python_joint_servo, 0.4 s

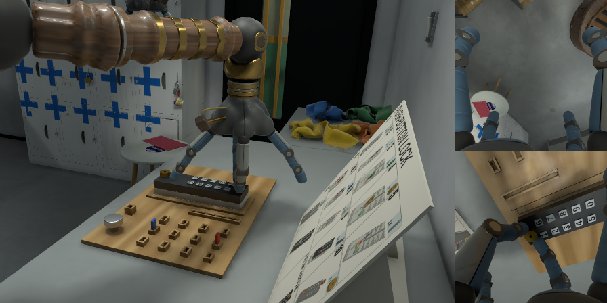R joints 15 79 -87 64 79 -88 -48, 823 -30 69, 0 0 -100, -12 99 0, 19, tips 0 -20 179, 132 0 168, 0 19 178, -132 0 168. L joints -20 97 80 118 -101 -95 -10, 489 543 284, 0 0 -100, 0 -100 0, 195, tips 0 110 179, 110 0 179, 0 -110 179, -110 0 179. Torso joints 306. Camera 839 -767 402, -5 94 -34, 100 7 3
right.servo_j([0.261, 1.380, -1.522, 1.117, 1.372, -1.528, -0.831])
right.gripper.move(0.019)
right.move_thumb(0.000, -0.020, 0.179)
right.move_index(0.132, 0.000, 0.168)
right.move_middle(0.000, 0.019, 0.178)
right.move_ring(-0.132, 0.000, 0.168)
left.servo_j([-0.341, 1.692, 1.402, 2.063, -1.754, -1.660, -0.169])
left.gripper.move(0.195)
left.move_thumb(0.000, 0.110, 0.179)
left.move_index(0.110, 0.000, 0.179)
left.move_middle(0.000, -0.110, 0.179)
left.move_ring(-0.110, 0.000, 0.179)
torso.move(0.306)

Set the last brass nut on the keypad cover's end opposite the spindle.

right.servo_j([0.258, 1.366, -1.504, 1.110, 1.355, -1.538, -0.386])
right.gripper.move(0.004)
right.move_thumb(0.000, -0.017, 0.178)
right.move_middle(0.001, 0.014, 0.176)
left.servo_j([-0.341, 1.694, 1.400, 2.062, -1.757, -1.662, -0.168])
torso.move(0.305)
